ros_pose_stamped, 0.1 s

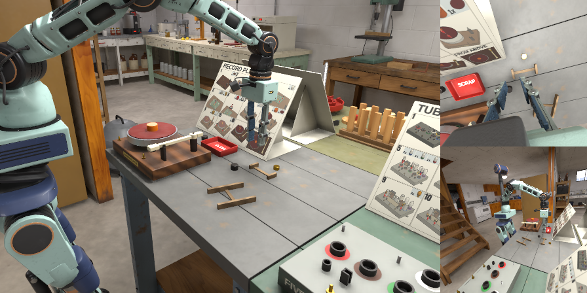R 598 -254 110, -1 1 -100, 1 -100 -1, 36. Base. Camera -61 -929 487, 56 73 -40, 79 -61 0
pose: {position: {x: 0.5983, y: -0.2537, z: 0.1098}, orientation: {x: -1.000, y: -0.003, z: 0.005, w: 0.007}}
gripper: {position: 0.0361}
base: {forward: 0.0000, left: 0.0000, turn_left: 0.000}

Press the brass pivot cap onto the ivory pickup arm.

pose: {position: {x: 0.6318, y: -0.2851, z: 0.0831}, orientation: {x: -1.000, y: -0.002, z: 0.000, w: 0.002}}
base: {forward: 0.0000, left: 0.0002, turn_left: 0.000}
